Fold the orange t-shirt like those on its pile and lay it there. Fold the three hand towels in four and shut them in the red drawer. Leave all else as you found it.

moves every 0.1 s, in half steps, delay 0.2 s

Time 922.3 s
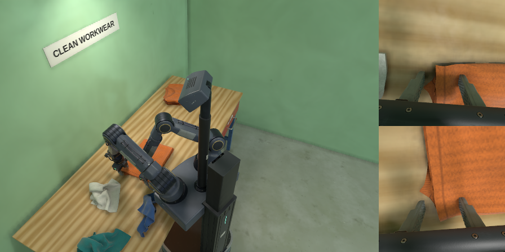C543 R431845491505599511541488590058e465718495 L385844512505599512541487590058e404718473

hold
R502504500500500500506 L501506496500500500505
L503506497500500500514
hold
hold
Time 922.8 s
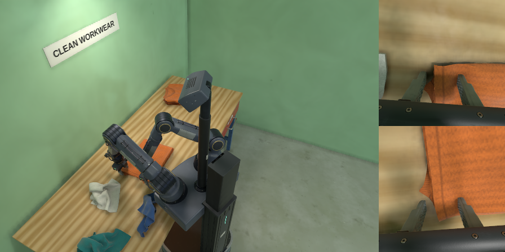C543 R431845491505599511541488590054e465718495 L385844512505599512541487590053e403718473

hold
L499508490498500500487
hold
hold
hold
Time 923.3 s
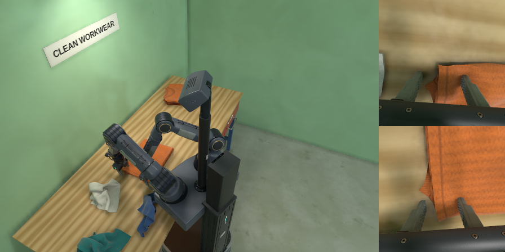C543 R431845491505599511541488590054e465718495 L385844513505599512542487590065e404718473

hold
R501504498
R501504498500500502495 L503506497498500500496
R502504500 L504506499
R503506503500500500491 L504506501500500498495
R505506505 L505506503
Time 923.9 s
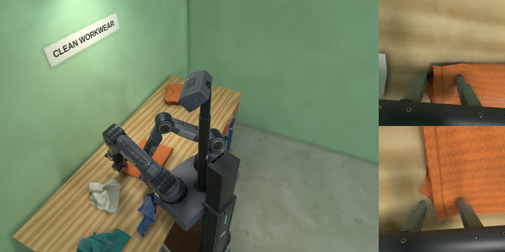C543 R431845491505599512541487590054e465718495 L385844512505599512541487590050e404718473

R506508507502500500486 L504506501500500500495
R505508505502500500500 L505508503500500500500
R505508505502500500495 L505508503500500500495
L505508503500500500500
R505508505500500500495 L504508501500500500495
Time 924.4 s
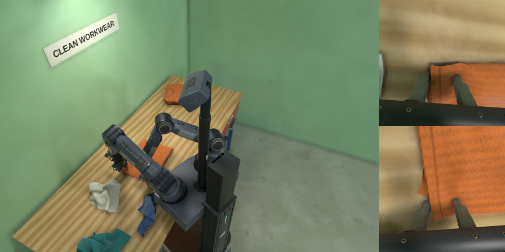C543 R432845492506599513541486590036e465718494 L385844513506599514541485590036e403719472

R506508507502500500500 L505508503
R505508505502500500495 L505508503500500498495
R506508507 L505508503
R505510505500500500495 L504510501500500500495
R506508507 L505508503
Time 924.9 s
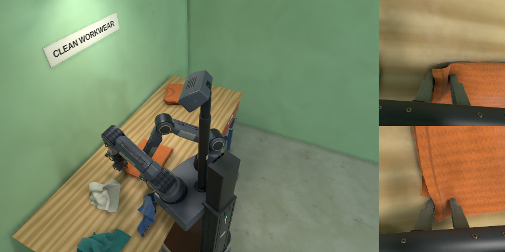C543 R432845494506599515541483590027e465718493 L386844514507599516541483590027e402719471

R505510505500500500495 L504510501500498500495
R506510507500500498500 L505510503
R507510504500500498494 L505510503500500500494
R508510506502500500500 L505510505
R508510506502500500494 L505510503500500498494
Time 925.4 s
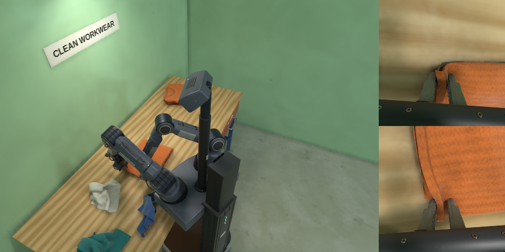C543 R433845495507598516541482590016e465718493 L386844515507598517541481589016e402719471

R508510506 L507510502
R507512504500500498494 L506512500500500500495
hold
R507512502498500500495 L506512500498500500495
R507512502498500500495 L506512500498500499495
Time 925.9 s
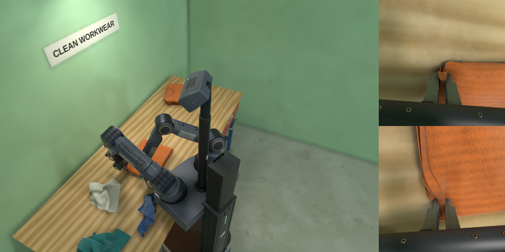C543 R433844496508598518540480589009e465718493 L386844516508598518541480589010e401719471

hold
hold
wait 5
R507504502498500500500 L506502499496500501500
R507492502496500501500 L506492499494500501500
R507478502494500501500 L506478500492500502500
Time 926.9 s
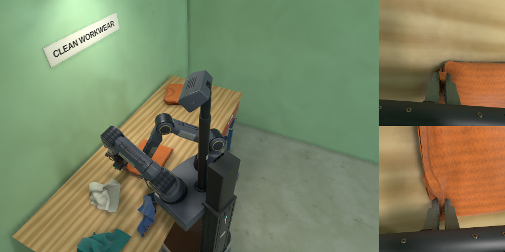C543 R433844496507598518540481589008e465718493 L386844516508598518541480589008e401719471

R504462501492500502500 L504464501491500504500
R504454501491500504500 L505454503491500504500
R505454503489500505500 L503452505491500504500
R505454505489500505500 L504454507489500505500
R506454509489500505500 L505454511487500505500
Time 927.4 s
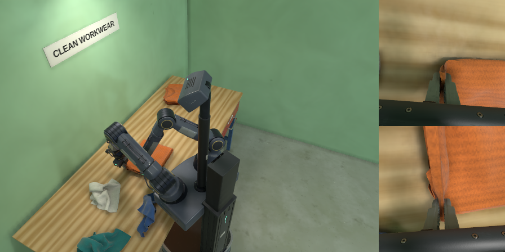C543 R433838496505599512541487590007e469711498 L387838516506599512541486590007e407714473

R509454512489500505500 L510454514487500505500
R510458514489500505500 L510456514489500507500
R507468513490500502500 L507466513491500504500
R506480509494500501500 L504478509495500503500
R505490505 L503490503
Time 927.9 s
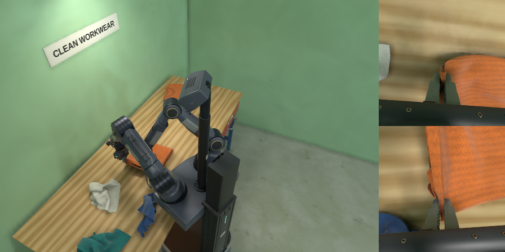C543 R434826499500600503541497591007e476702509 L388826519501600503542497591007e417707477

hold
hold
hold
hold
hold
L502500501
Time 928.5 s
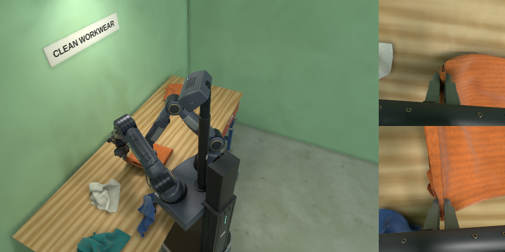C543 R435823500500600500541500591007e478700512 L388823520500600500542499591007e419706477

hold
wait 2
R505484505 L503484505
R507468511 L508468515498498500500
R511454520 L512452522
R517446525500498500500 L515446525
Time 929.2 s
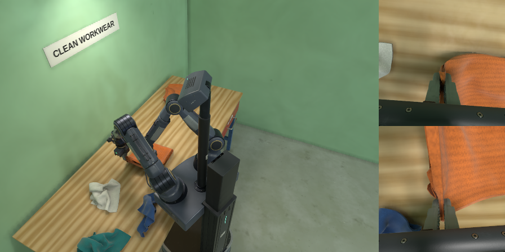C543 R435822501500600500541500591007e479700512 L389822521500600500542500591007e419706477

R518436530 L518436529
R518432530 L519432532500498500500
R519434534500498500500 L519430532
R522432536 L519430532500498500500
R522434536500496498500 L521436532500496500500
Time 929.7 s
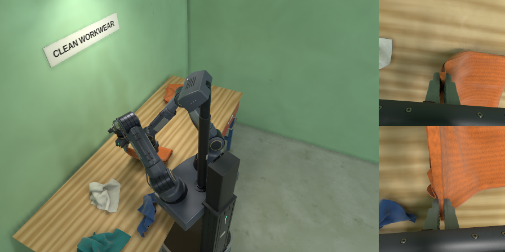C543 R439807508499600500541500591007e491692518 L392807529500600500540500592007e425701476

R524432537500494498500 L521434534500494500500
R524436537500494500500 L523436533500494500500
R525436539500494500500 L523434533500494500500
R526438539500494500500 L526438530500494500500
R528438538500494500500 L525440527500494500500
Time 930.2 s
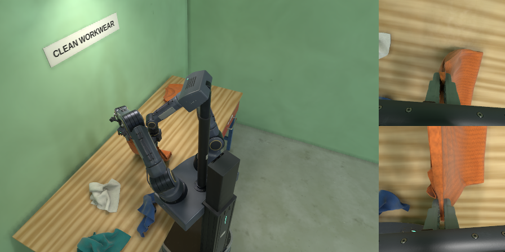C543 R444790517499600500537500593007e506685524 L397790537501600500537500593007e430697475

R531440540500490500500 L523442519500490502500
R534442543500484500500 L522440513500484502500
R537444546501480498500 L522442507500478500500
R539444546501476498500 L526444504500476500500
R537446546500474500500 L527448501500474500500
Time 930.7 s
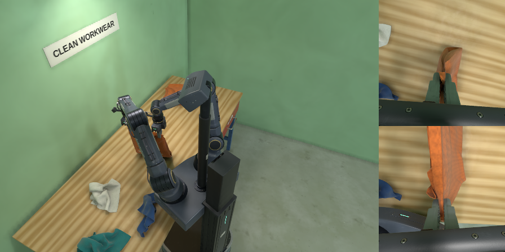C543 R452775528499600500528501596007e522682529 L403775543500600500528500596007e436694475

R536454544500474500500 L528454497498474500500
R532460543500474500500 L525458494500474500500
R529464540502472500500 L524464490500474500500
R526468537502472500500 L524470488500472500500
R524472535501474498500 L524472490500472500500
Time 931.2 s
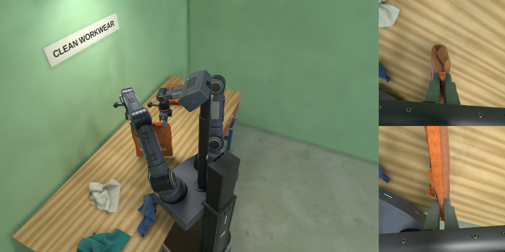C543 R460763540499600499505501600007e534682531 L410763543500600500505500600007e441691472

R524474537500474498500 L526472487500472500500
R522476536500472500500 L526474487500474500500
R521476534502472500500 L528476487500474500500
R518478529502474500500 L528480487500474500500
R516480529502474500500 L529478484500472500500
